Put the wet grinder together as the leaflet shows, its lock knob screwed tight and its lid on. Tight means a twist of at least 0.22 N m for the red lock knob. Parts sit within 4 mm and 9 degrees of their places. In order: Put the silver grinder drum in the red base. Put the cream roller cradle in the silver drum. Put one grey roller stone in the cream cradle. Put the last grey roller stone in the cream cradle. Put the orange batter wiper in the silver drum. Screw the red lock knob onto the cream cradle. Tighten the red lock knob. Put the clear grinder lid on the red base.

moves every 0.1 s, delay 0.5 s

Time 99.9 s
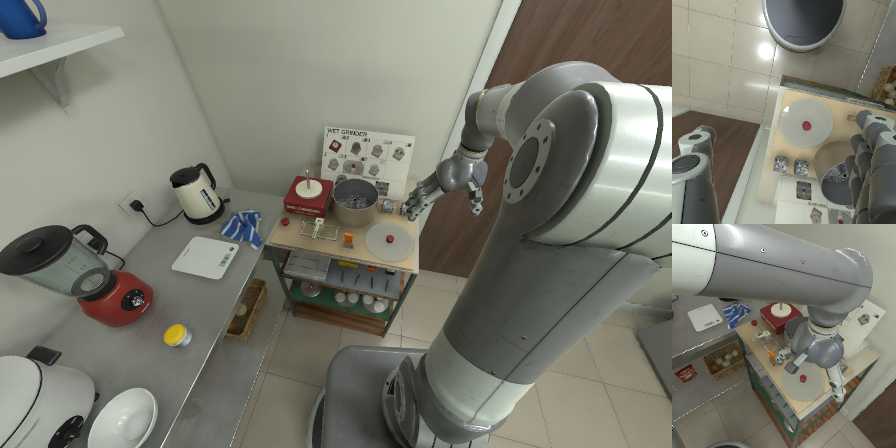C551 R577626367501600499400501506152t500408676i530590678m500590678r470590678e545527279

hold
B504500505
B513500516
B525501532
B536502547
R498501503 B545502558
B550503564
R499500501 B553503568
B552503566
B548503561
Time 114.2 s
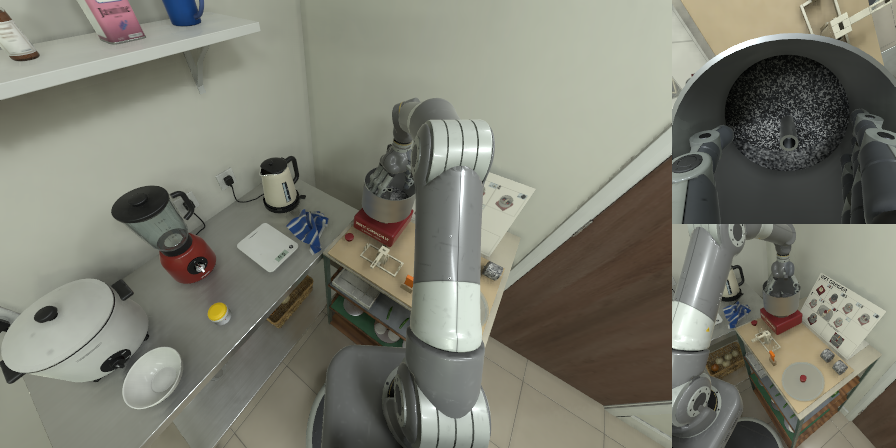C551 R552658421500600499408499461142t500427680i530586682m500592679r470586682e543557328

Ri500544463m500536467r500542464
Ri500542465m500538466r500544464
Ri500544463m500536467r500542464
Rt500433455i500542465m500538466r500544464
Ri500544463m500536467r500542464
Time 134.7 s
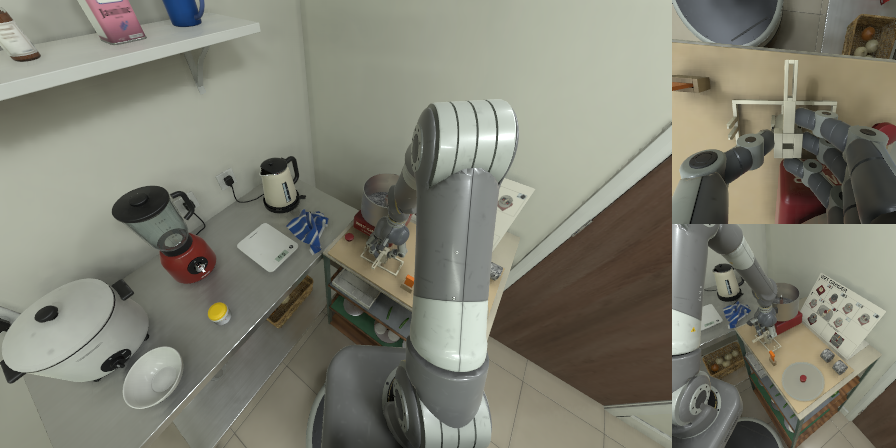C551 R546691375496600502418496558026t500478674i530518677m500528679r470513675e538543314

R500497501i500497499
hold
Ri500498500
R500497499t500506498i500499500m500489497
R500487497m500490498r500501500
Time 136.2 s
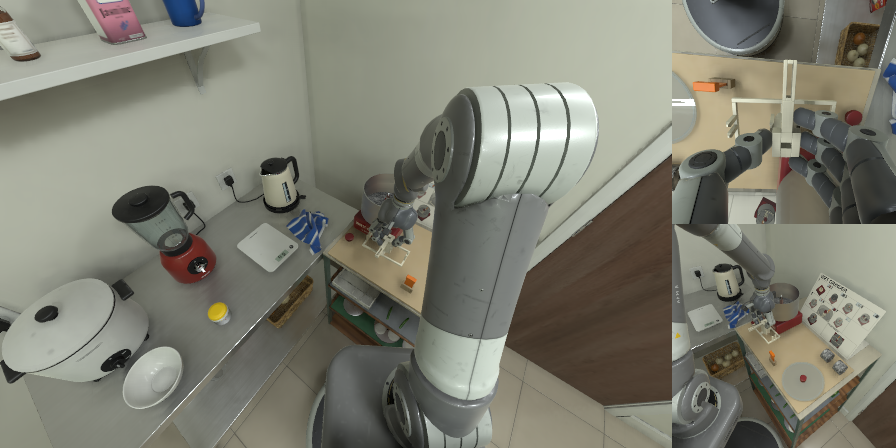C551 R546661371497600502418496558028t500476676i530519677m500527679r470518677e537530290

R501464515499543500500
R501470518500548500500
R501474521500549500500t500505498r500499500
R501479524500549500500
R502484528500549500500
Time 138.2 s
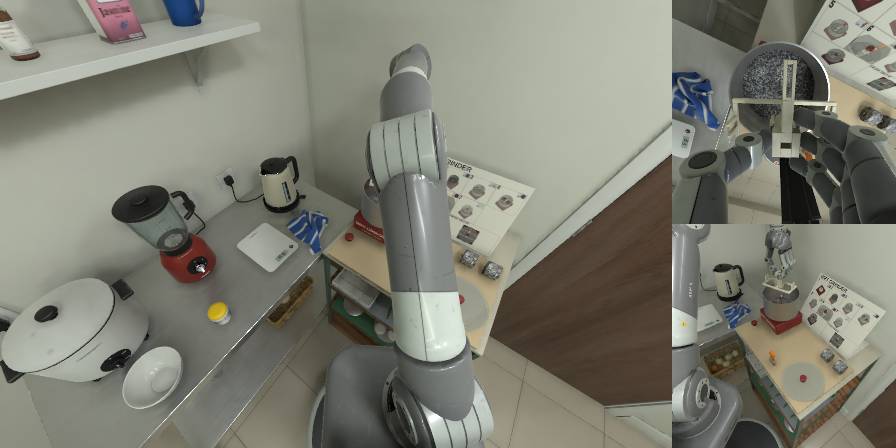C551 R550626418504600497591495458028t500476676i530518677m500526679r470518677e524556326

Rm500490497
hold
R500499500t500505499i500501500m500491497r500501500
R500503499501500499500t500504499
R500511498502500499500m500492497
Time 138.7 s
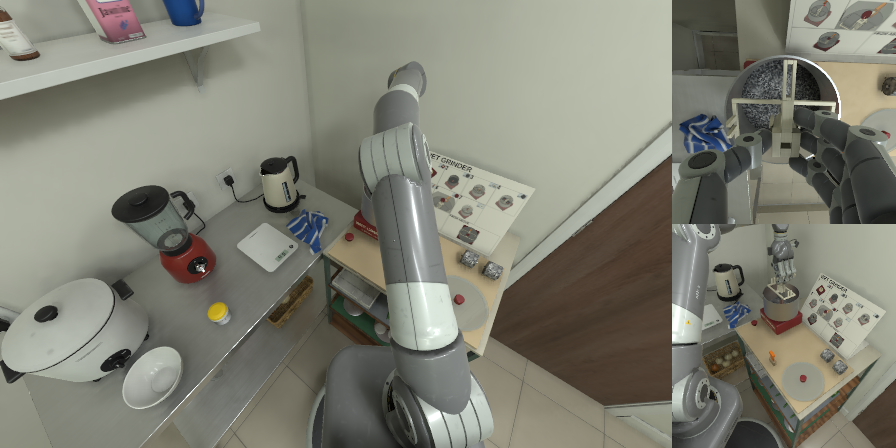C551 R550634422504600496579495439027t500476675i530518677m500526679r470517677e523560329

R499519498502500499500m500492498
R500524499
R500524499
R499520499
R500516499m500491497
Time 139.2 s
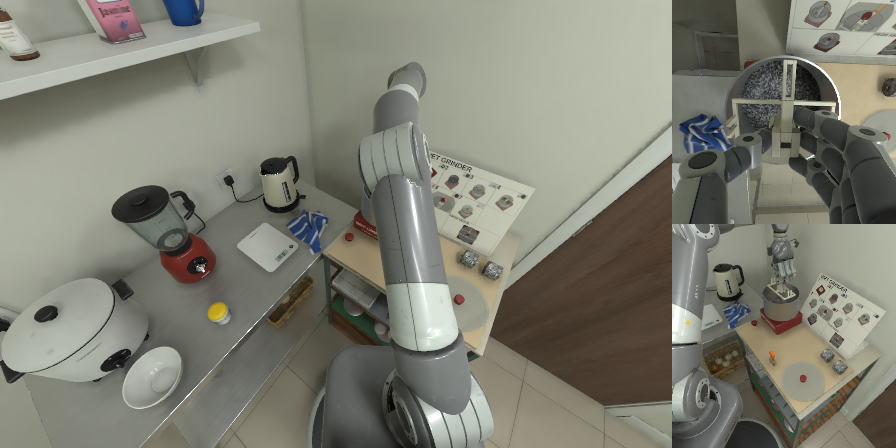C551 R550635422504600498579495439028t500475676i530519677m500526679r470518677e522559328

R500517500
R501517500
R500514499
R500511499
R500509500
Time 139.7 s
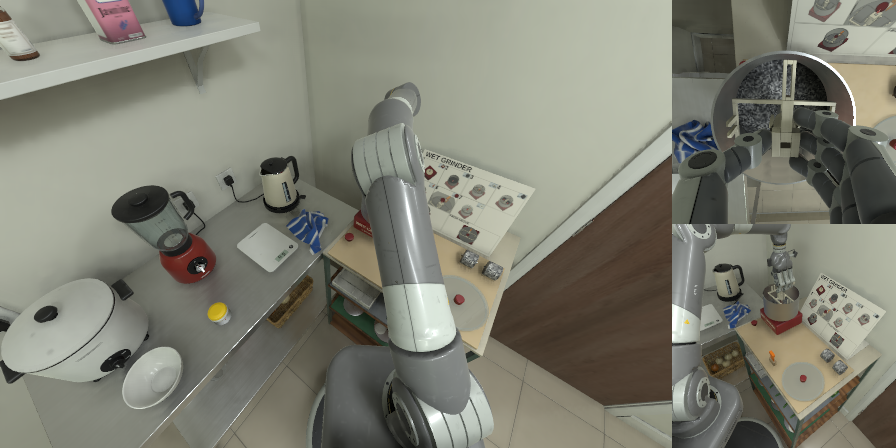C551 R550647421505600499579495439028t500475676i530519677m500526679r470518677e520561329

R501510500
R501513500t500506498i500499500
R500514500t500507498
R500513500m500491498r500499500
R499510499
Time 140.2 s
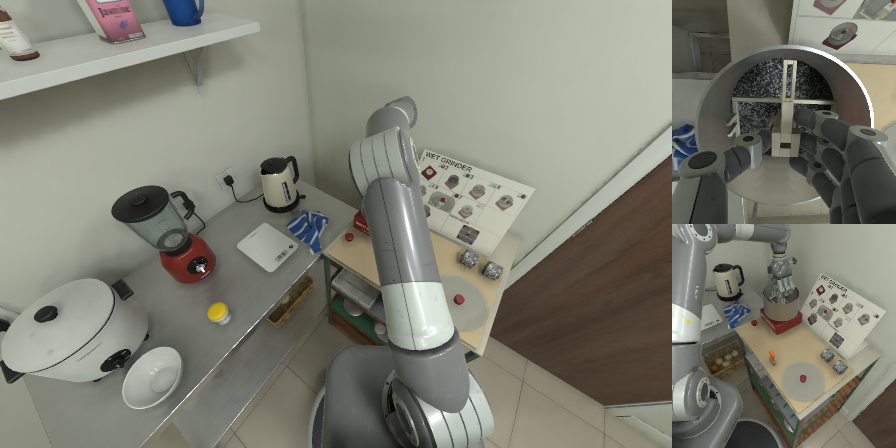C551 R550655421505600499579495439027t500475676i530519677m500526678r470518677e520563331

hold
hold
R500509499t500508498m500492499
hold
R500507500
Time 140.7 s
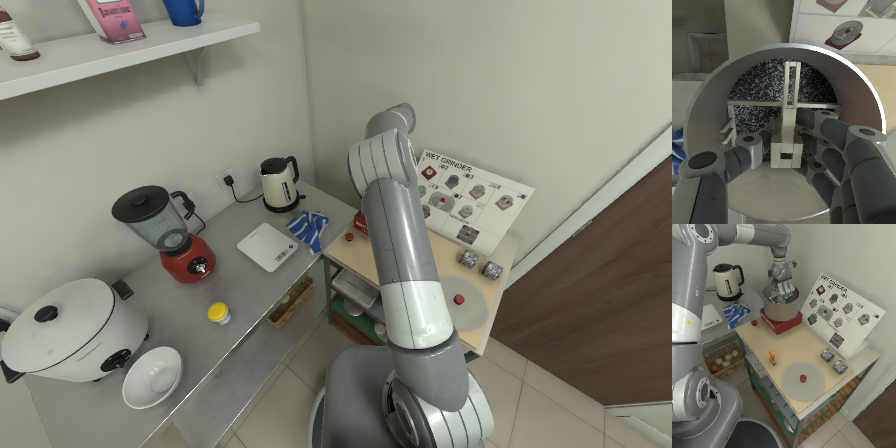C551 R550659422505600499579496439026t500476675i530518677m500525678r470518677e519564332

R500504500
R500501499
R500498499t500506498m500492499
R500497499t500505498r500501500
Rt500504499i500501500m500492498
Rt500503499
Rr500501500
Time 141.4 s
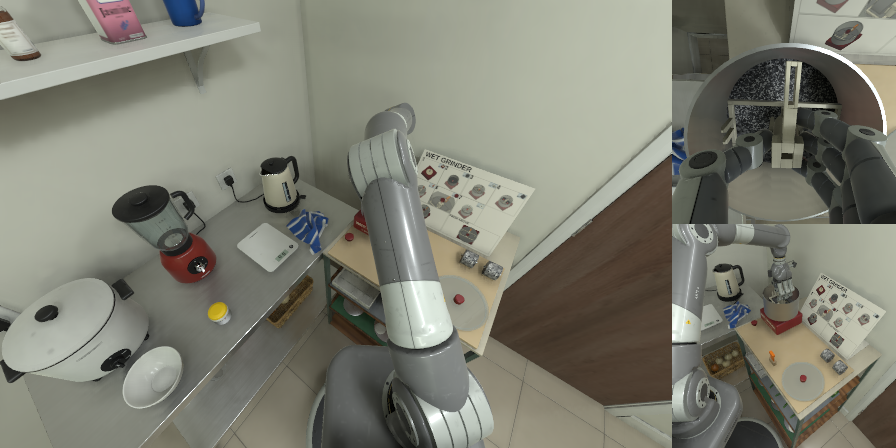C551 R550658422505600499579495439026t500477675i530518677m500526678r470517677e519564331

R500499500t500503499m500493498
R500500501499499500500
R499503502498498499500m500492498
R499507503497499498500t500504499
R499508502498499499500
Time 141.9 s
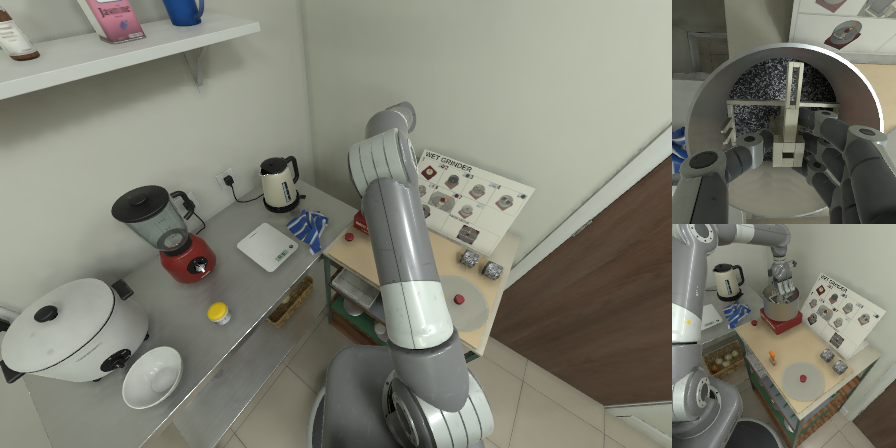C551 R550658421505600499579495439027t500477675i530519677m500527679r470518677e519563331

R500508500
R500508500
R500506500
Rt500503499
R499500500m500492498
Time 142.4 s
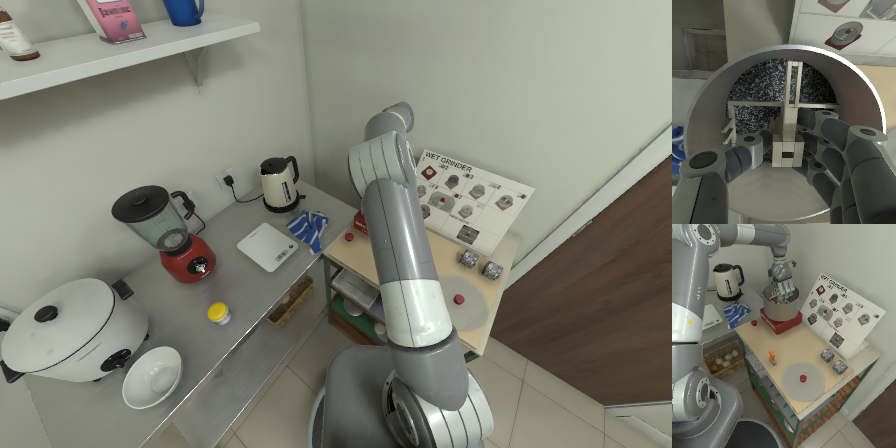C551 R550660422507600496580492441027t500477675i530519677m500527679r470519677e519567333

Rt500502499
Ri500501501r500501501
R499498501
R499496501
R499495500
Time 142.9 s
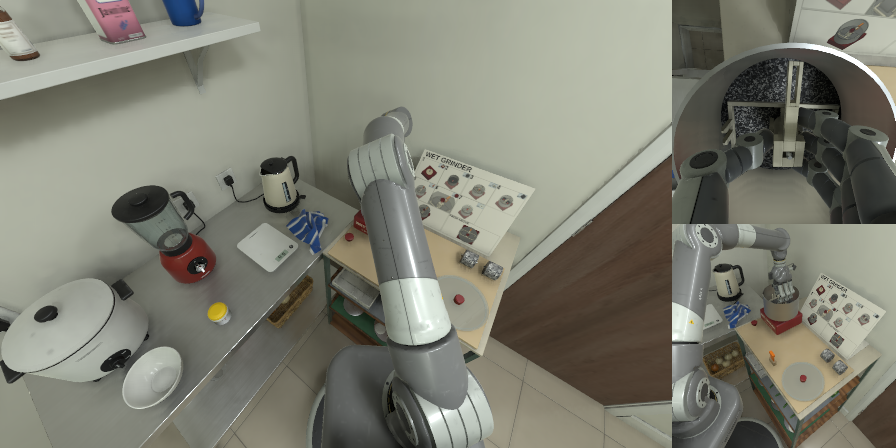C551 R550663422507600496580492441027t500477675i530519677m500527679r470519677e519568334

Rt500501500
hold
Rm500492498
Rt500501500
R500501501i500501500m500493498
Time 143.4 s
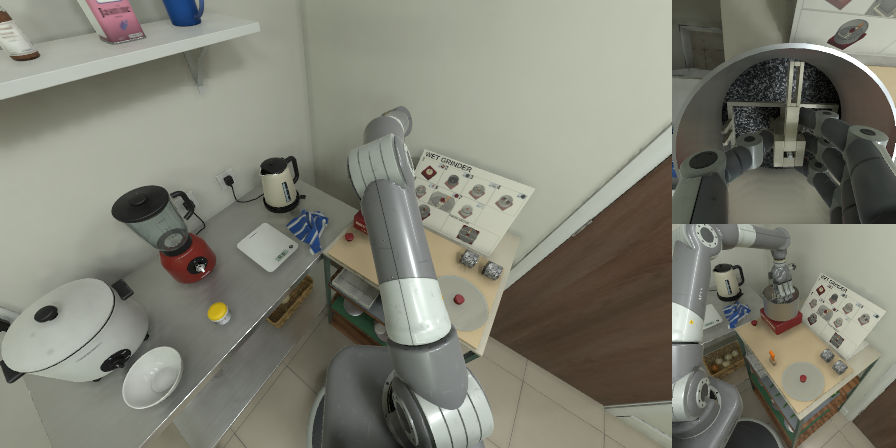C551 R550662422506600496580492441027t500477675i530520678m500527679r470520678e519567334

R500503501501501501500t500501500r500501500
R499505501t500500499
R499507500501500501500t500499500
R499506500
Rt500502500i500499500m500492498r500499500
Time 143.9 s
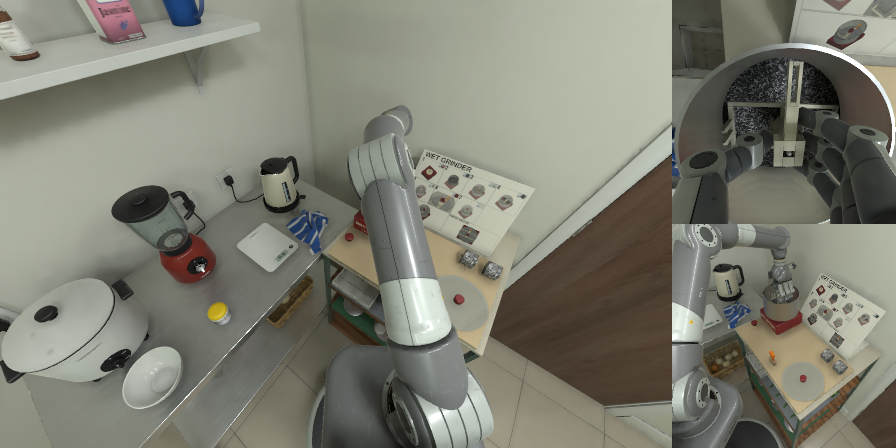C551 R550661422507600496580492441027t500477676i530520678m500527679r470520678e519567334

R499500501t500505499i500498499r500498499
hold
hold
Rt500501499m500496499
Rt500499500i500501501m500499500r500501501
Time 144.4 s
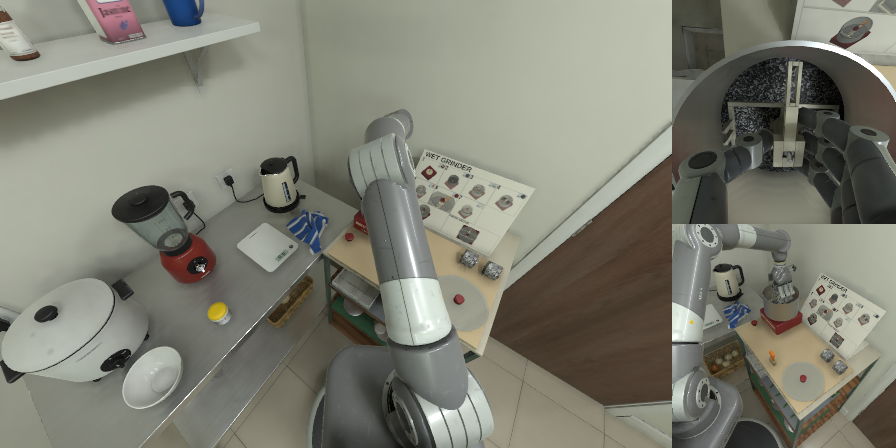C551 R550664422505600497580494440027t500476675i530520678m500527679r470520678e520567334

Rt500498500i500503501m500501500r500503501
R500500500t500496500i500504500m500502499r500504500
Rt500495500i500505500m500503499r500505500
Rt500491500i500509500m500506499r500509500
Rt500490500i500510500m500507499r500510500
Ri500508500m500503499r500508500
Rm500499499
Rm500498500
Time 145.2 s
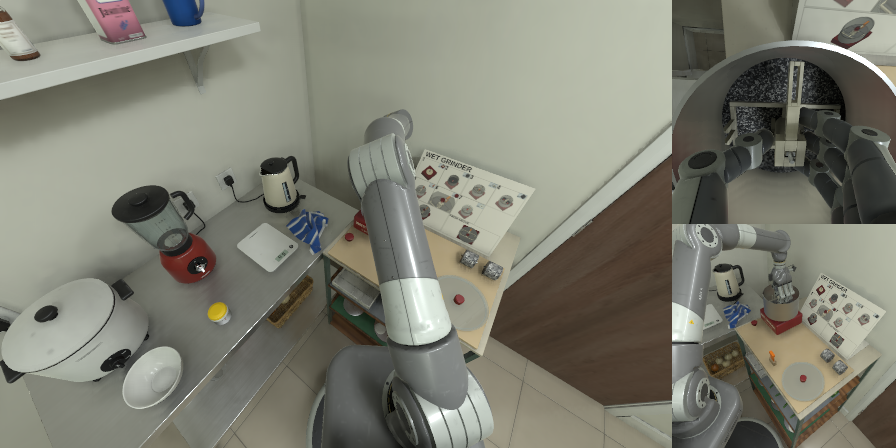C551 R550664422505600497580494440033t500475675i530523678m500531679r470523678e520567334

Rm500498500
hold
R500494500
R501482500
R501471500
R501466499
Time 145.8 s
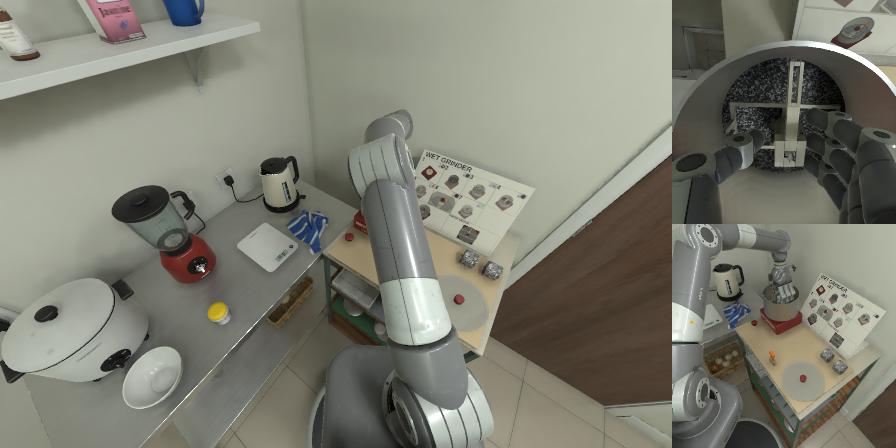C551 R550664422505600497580494440046t500465675i530533678m500534678r470533678e520567334

R506464496500504500500
R514463491501510500500
R526470483502519499500t500491500i500509500m500509500r500510500
R538483476502527499500t500485500i500515500m500515500r500516500
R544496473502532499500i500514500
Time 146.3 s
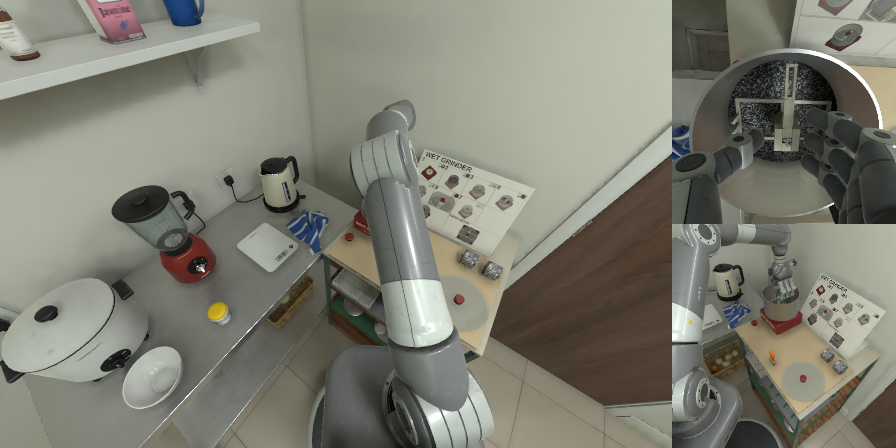C551 R550653422505600497580494440046t500465675i530533678m500534678r470533678e521564332

R545505473502534498500
R544511473502533497500
R543514472502533497500e496502501
R542517472502533497500
R541520474501533496500
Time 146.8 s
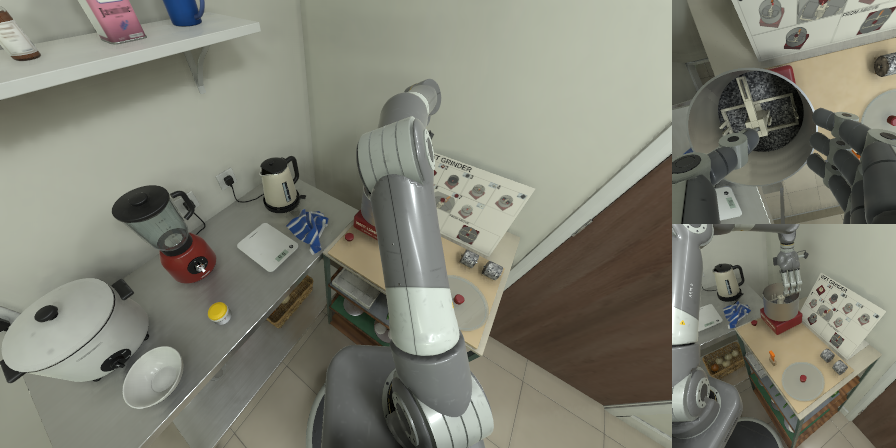C551 R566641412506600499550496413069t500454675i530545678m500546678r470546678e523555325

R541522474500533496500
R541524474500533496500
R540526474500532496500
R539527475500530496500
R537529476500523497500
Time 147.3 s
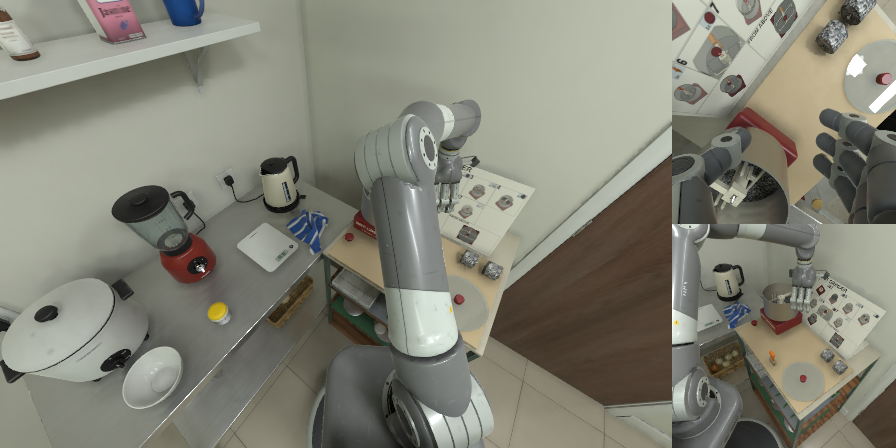C551 R592650396510599497481499402075t500450675i530548678m500548678r470549678e522556326

R536531477500512498500
R534533478500504499500
R532535481
R524533487500500500500
R513528492
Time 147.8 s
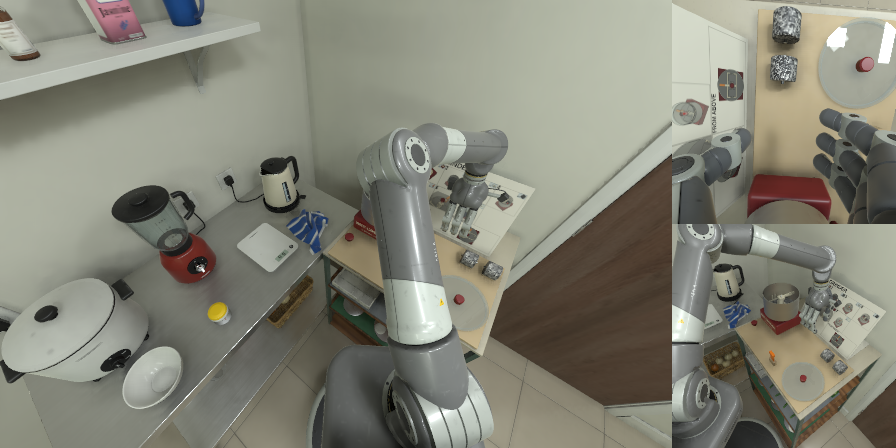C551 R611664383513599491436502423075t500450675i530548678m500548678r470549678e526567335

R505518496
R500507498
hold
hold
hold
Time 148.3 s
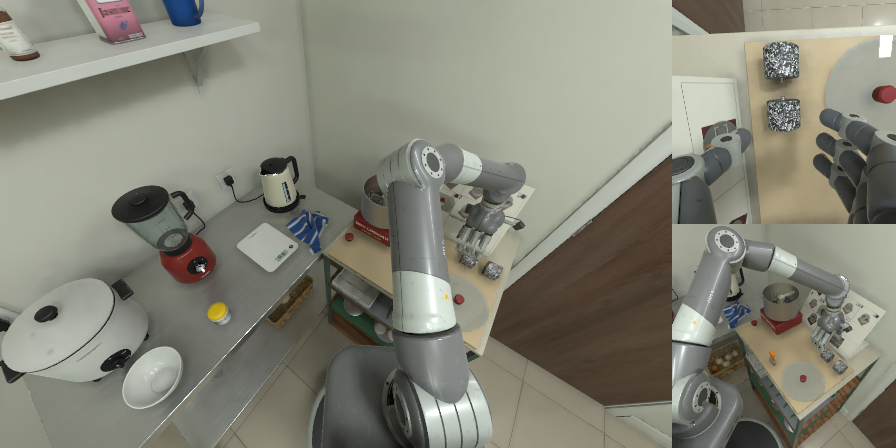C551 R626682375512599490433501426075t500450675i530548678m500548678r470549678e536575341

R499512501i500499500m500499500r500499500
R499524501500500499500
R499529501
R500527501
R500522500
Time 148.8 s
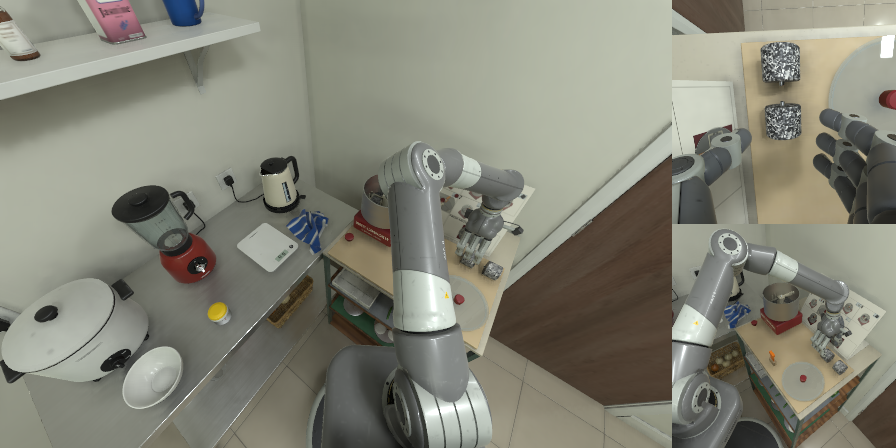C551 R626684374513599491433502426075t500450675i530548678m500548678r470549678e536576342

R500516499500499500500
R499508500
hold
hold
hold
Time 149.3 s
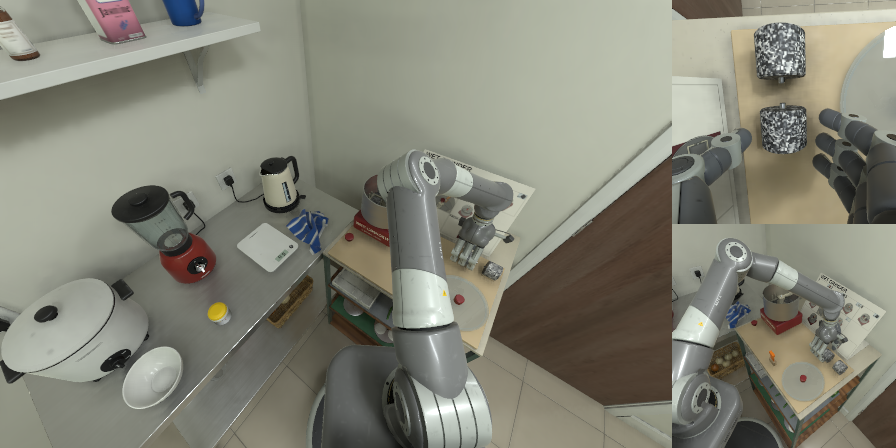C551 R626698375514599490433502426075t500450675i530548678m500548678r470548678e537584345

Rt500504500i500496500m500496500r500496500
Rt500512500i500488500m500488500r500488500
Ri500488500m500488500r500488500
Rt500512500i500489500m500489500r500489500
Rt500503500i500499500m500499500r500499500
Rt500507499i500499500m500496499r500499500
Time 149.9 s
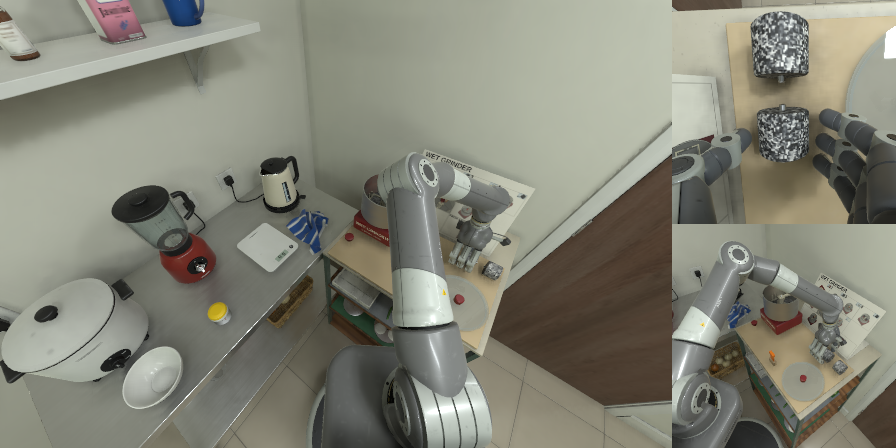C551 R626699375514599490433502425074t500450675i530548678m500548678r470548678e537585346

Rt500512497i500496499m500493498r500497499
Rt500513497m500492498r500495499
Rt500515497i500492499m500489498r500493499
Rm500488498
R499498499
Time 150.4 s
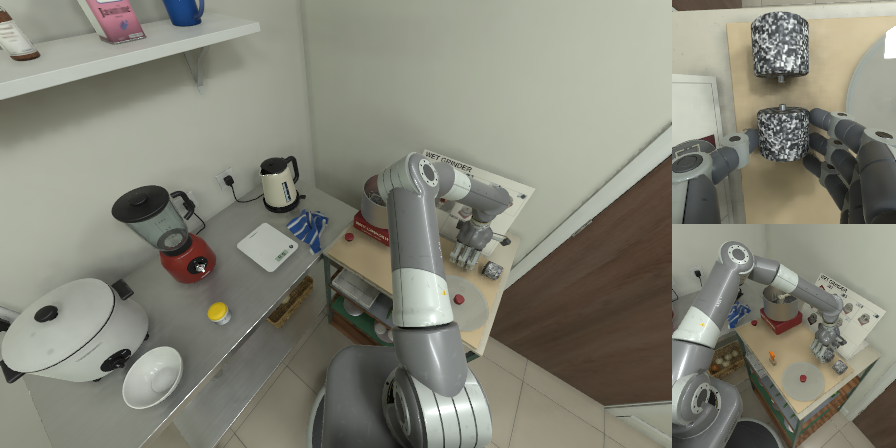C551 R626699375514599490433502425054t500461676i530536678m500538678r470536678e537585346

R499487499i500492498
R497473501m500487498
R493459505
R487451508
R481450513
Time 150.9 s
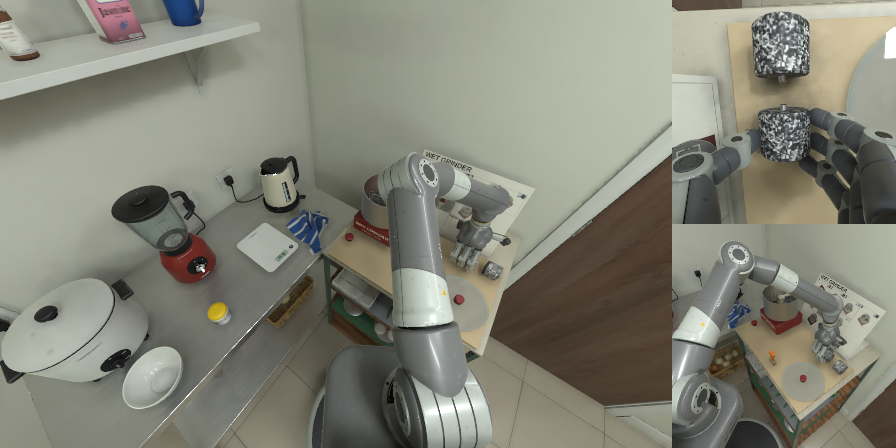C551 R626699375514599490433502425053t500463675i530535678m500538678r470529677e537584346

R475453516
R470456518
R468458519
R467460520
R466463521500500501500
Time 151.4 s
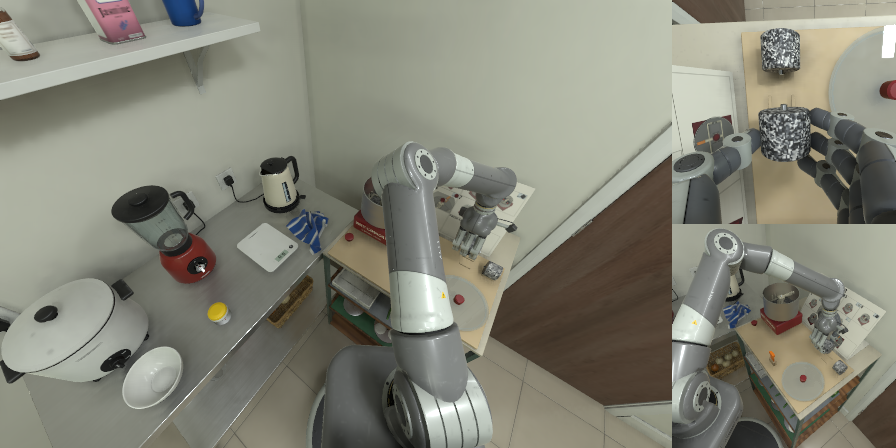C551 R620678378514599491433503425053t500463675i530536678m500539679r470528677e531574340

R465465524
R464467525
R461469525
R458472524
R456475524
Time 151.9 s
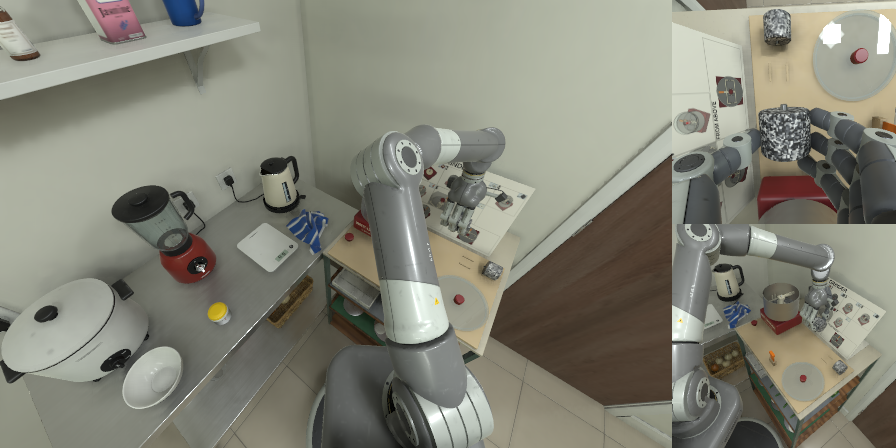C551 R603656388514599491433503425053t500463675i530536678m500539679r470528677e520565333

R455480525
R454490526
R455502526500500501500
R462519523
R472531517
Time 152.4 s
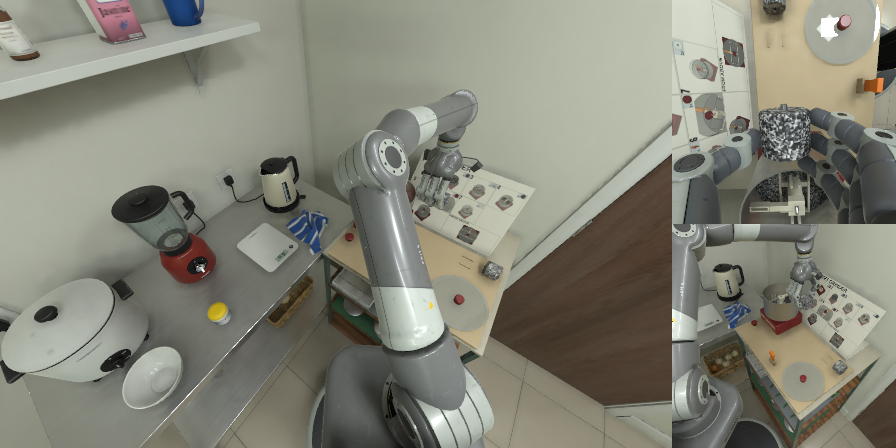C551 R581640402513599491433502426053t500463675i530536678m500539679r470528677e513564329

R485532510
R495524504
R500513500
hold
hold
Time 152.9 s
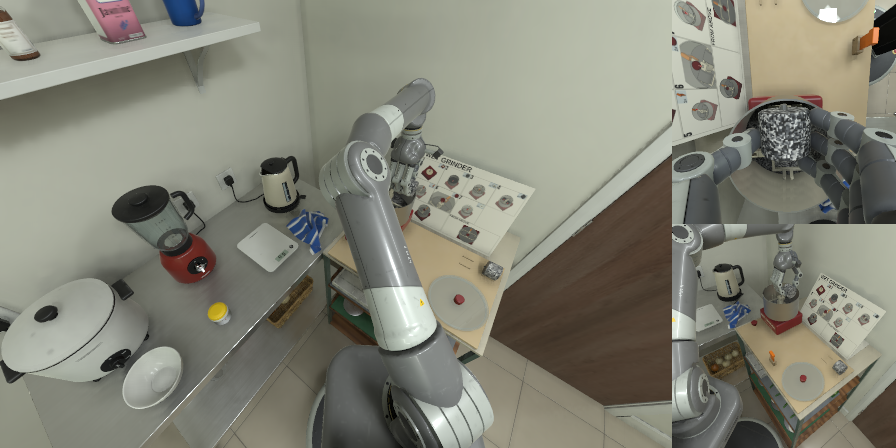C551 R559645415513599491433502426053t500463675i530536678m500539679r470528677e507572332

hold
hold
R501507499500501499500
R501516498
R500518499
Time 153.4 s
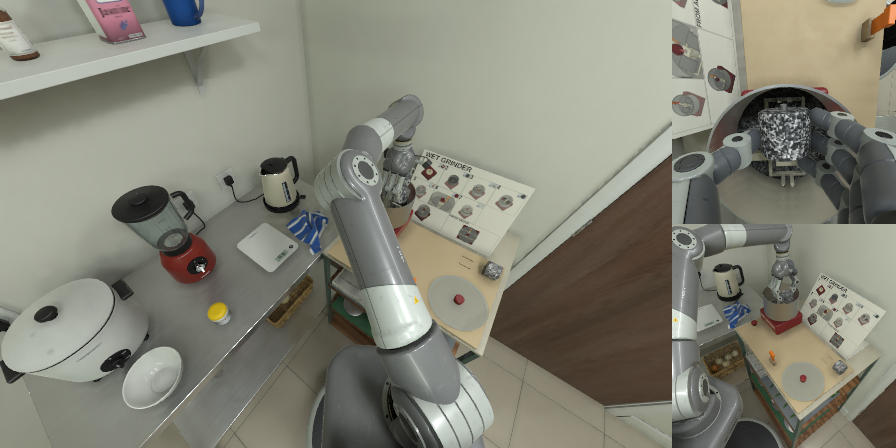C551 R557652416513599491433502426053t500463675i530536678m500539679r470528677e505575334

R500515500499500500500
R500512500
R500511502
R499511502
R499511501
R500510500e494510502
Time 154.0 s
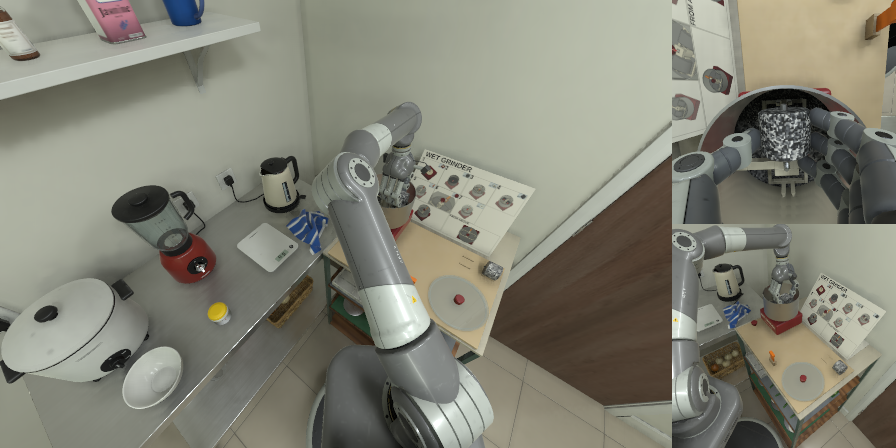C551 R558658415513599491433502426053t500463675i530536678m500539679r470529677e504578335

R500509500e492512502
R500509500500501499500
R500508500
R501504500
hold
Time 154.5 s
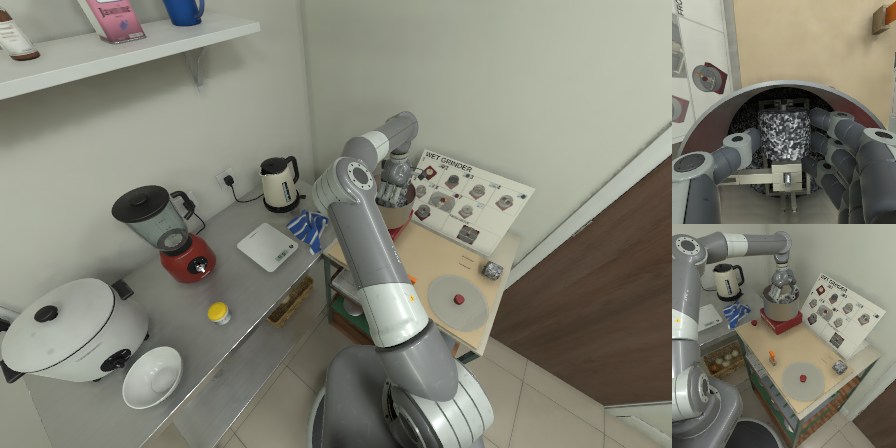C551 R557665416513599490433501426053t500463675i530536678m500539679r470530677e503583337

R500499500
hold
R500500500t500510498i500494499m500489498
Rt500503500i500498500m500496500r500499500
Rt500499500i500501500m500501500r500501500
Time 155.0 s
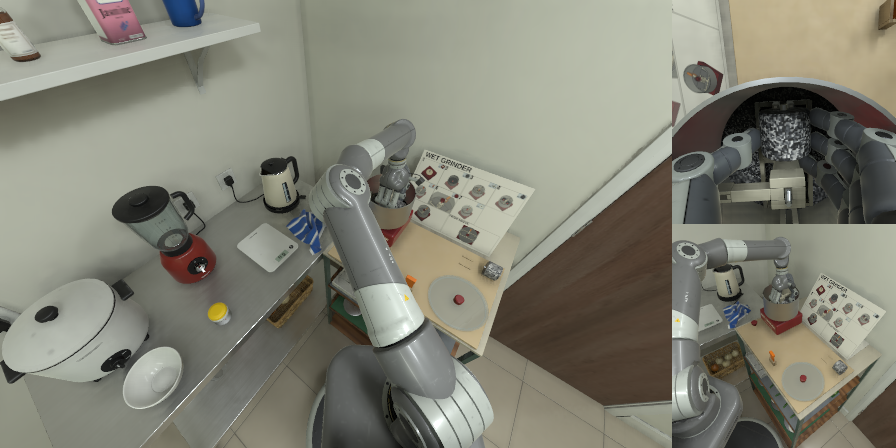C551 R557670416514599490432502427053t500463675i530536678m500539679r470530677e501586337

Rt500498500i500502500m500502500r500502500
Rt500497500i500503500m500503500r500504500
Rt500496500i500504500m500504500r500505500
Rt500496500i500504500r500509501
Rm500500499
Rt500498500m500498499
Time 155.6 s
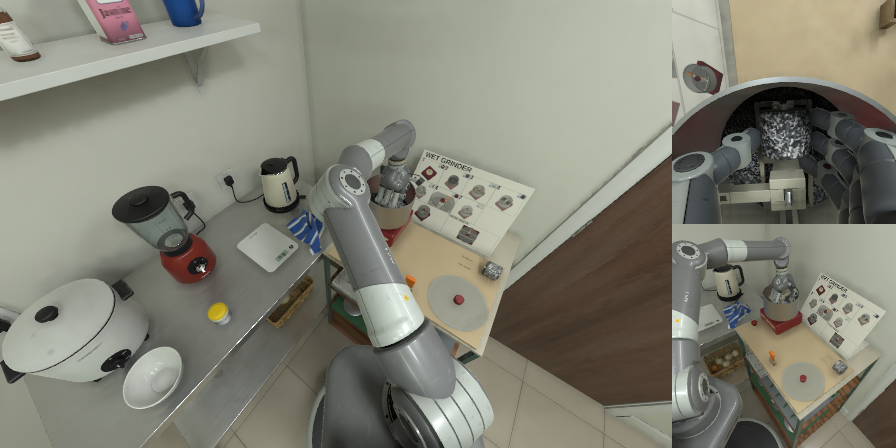C551 R557670416514599490432502427056t500461676i530537678m500541679r470531677e501586337

Rr500503500
hold
hold
R500498500
R500487500
